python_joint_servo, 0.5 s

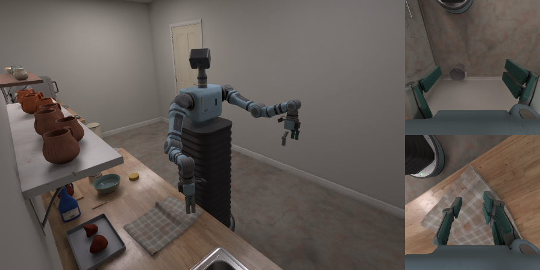R joints 34 36 62 30 -100 103, 421 -467 957, 0 0 -100, 87 -49 0, 45. L joints 69 0 46 0 -115 0, 552 212 1112, 0 0 -100, 0 100 0, 120. Torso joints 481. Camera 1102 -954 1678, -70 60 -39, 67 74 -4
right.servo_j([0.590, 0.634, 1.085, 0.523, -1.750, 1.798])
right.gripper.move(0.045)
left.servo_j([1.197, 0.000, 0.804, 0.000, -2.001, 0.000])
left.gripper.move(0.120)
torso.move(0.481)

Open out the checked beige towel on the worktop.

right.servo_j([0.579, 0.604, 1.012, 0.497, -1.656, 1.776])
left.servo_j([1.199, -0.001, 0.798, -0.001, -1.998, 0.000])
